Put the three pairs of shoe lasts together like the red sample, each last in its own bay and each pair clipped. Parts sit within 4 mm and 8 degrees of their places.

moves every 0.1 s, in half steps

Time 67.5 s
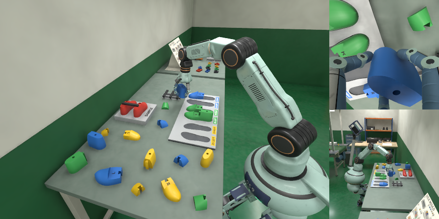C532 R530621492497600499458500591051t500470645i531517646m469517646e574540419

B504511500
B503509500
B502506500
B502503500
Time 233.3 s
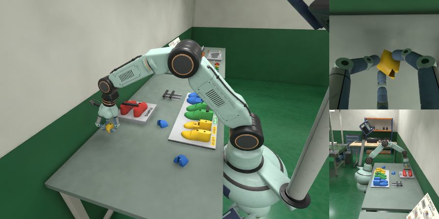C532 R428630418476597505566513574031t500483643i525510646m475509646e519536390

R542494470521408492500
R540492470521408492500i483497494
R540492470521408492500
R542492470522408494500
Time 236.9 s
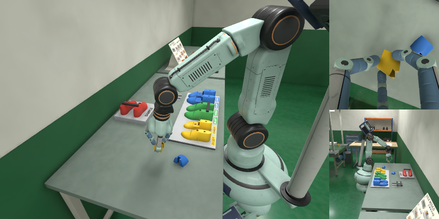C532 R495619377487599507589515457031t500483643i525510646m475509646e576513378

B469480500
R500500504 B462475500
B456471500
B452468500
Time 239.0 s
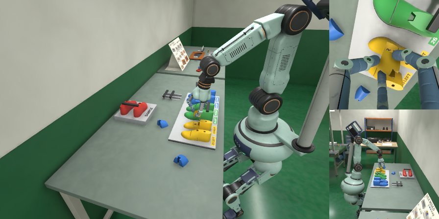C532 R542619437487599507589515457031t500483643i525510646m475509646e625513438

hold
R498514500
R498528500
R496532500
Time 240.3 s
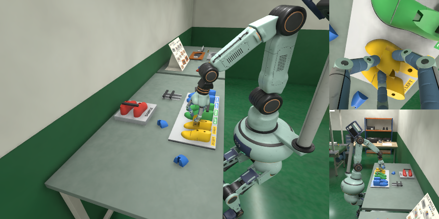C532 R542626437487599506589515458031t500483643i525510646m475509646e620513438

R502504500
R502504498500498500500
R502506498500498500500t500501499
R502508500
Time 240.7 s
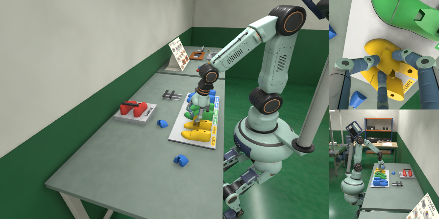C532 R542628437487599506590514459031t500483643i525510646m475509646e620513438

R502510500i482497493
R502512500
R500512500
R500510500
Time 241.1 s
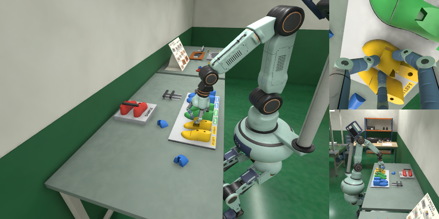C532 R542630437487599506590514459031t500483643i525510646m475509646e618514438

R502510498
R502510498
R500510500
R500510502
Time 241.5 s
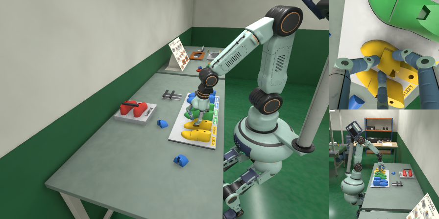C532 R543632437487599506590514459031t500483643i525510646m475509646e617514437

R502510500
R502510500
R500510500
R498508500
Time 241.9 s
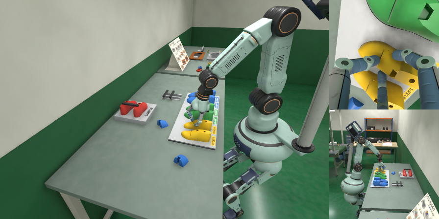C532 R543635437487599506590514459031t500483643i525510646m475509646e615514437

R500506500
Rt500500501
R500500500t500497502i486498495m514500496
Rt500492503i491501497m509503498
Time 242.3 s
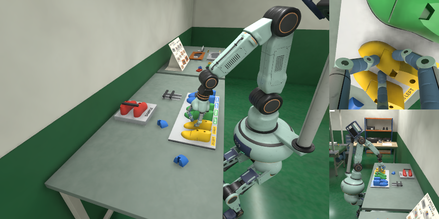C532 R543635437486599506590515459032t500482644i525510646m475509646e615514437

Ri490501497
Rt500498501i493500498m507500498
Rt500502499i492498497m509498497
Rt500504499i491497497m510497497
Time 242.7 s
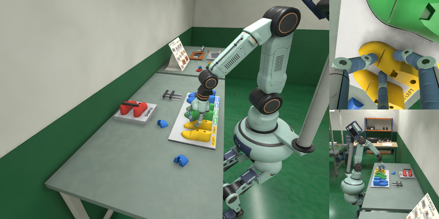C532 R543635437487599506590514459035t500478645i525511646m475511646e615514437

Rt500503499i489497497m511497496
Rt500503499i488497496m512497496
Ri487496496m513497496
Rt500502499
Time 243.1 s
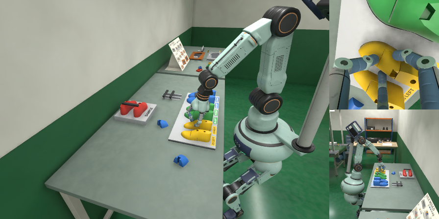C532 R543635437487599506590514459032t500481644i525510646m475509646e615514437

Ri488497496
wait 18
Ri488497496m512497496
Rt500498501i490498497m510498497
Rt500492502i497502499m503502499
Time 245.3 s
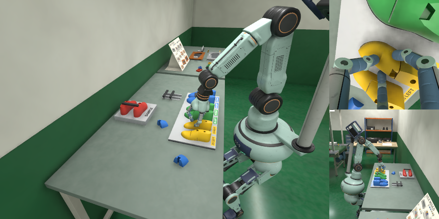C532 R543635437487599506590514459032t500481644i525510646m475509646e615514437

Rt500486503i503506500m496506500
Rt500487502i504506500m495507500
Ri504506500m496507500
Ri503503501
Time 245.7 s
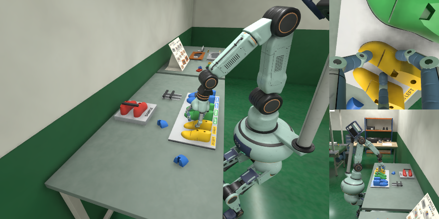C532 R543635437487599506590514459049t500467646i529516646m471515646e615514437

Rm499502500
Ri500500501
R500490500
R500478500
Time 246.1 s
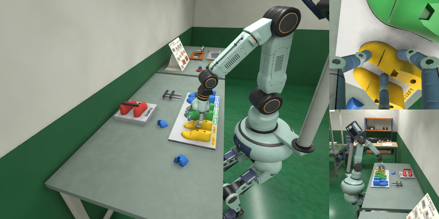C532 R543634437487599506590514459052t500466646i530517647m470517646e615514437

R500460496500502500500
R497446492500508498500t500498500i501501499m499501500
R490452479500520498500
R483470461500534496500t500497500i502501499m498501500
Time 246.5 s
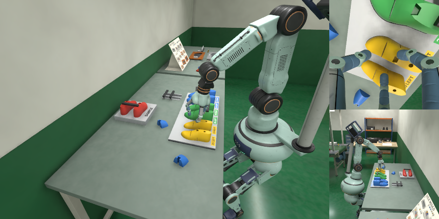C532 R542624434488599506587514452054t500465646i530518646m470518646e620513438

R475488442499554494500t500497500i503502500m497501500
R469500426499570494500t500497500
R464504415501580494500t500496500i504502500m496502500
R464506411504584496500
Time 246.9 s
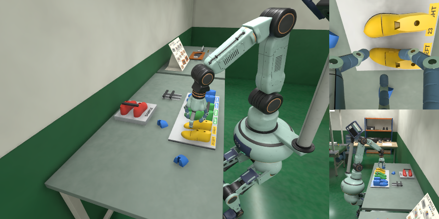C532 R536623419496599511554511417061t500461646i533519646m467519646e608516435

R462506409508586497500t500495500i505502500m496503500
R462506409508584497500t500498500i503501500m498502500
R462508409510584499500t500497500i503502500m497502500
R462512409512584501500
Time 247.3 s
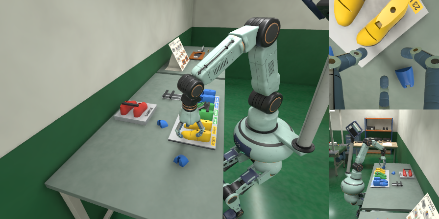C532 R528624399508598518494518402069t500457646i537521646m463521646e591524425

R465518417514578503500
R469524424514570503500
R477524442512554503500
R485520465506534501500
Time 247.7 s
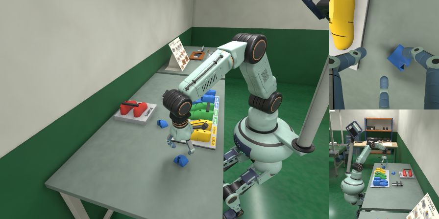C532 R521628382517596523446528420072t500456646i538522646m462522646e578535413

R493514485502516502500
R498506496
hold
hold
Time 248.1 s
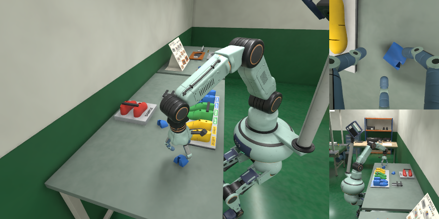C532 R520630380517596523440529425072t500456646i538522646m462522646e576538412

R502510500
R502524500
R502540500
R500550500
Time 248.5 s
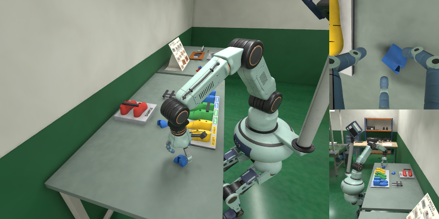C532 R521635380517596522441528425072t500456646i538522646m462522646e575539411

R500544500
R500530500500502500500
R500516500
hold
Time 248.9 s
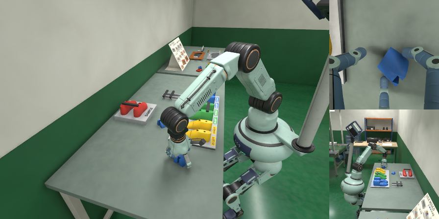C532 R521642380518596522440529425072t500456646i538522646m462522646e573541410

hold
Rt500512500i490494500m510494500
hold
Rt500512500i490494500m510494500
Rt500512500i500501500m500500501
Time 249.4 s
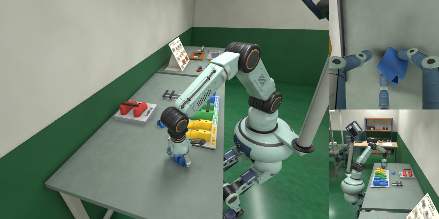C532 R521642380518596522440528425053t500468646i532517647m468517647e573541410

Rt500512500i501502500m499502500
Rt500512500
Rt500499499i495498499m506498498
Rt500500498i489494497m511494497
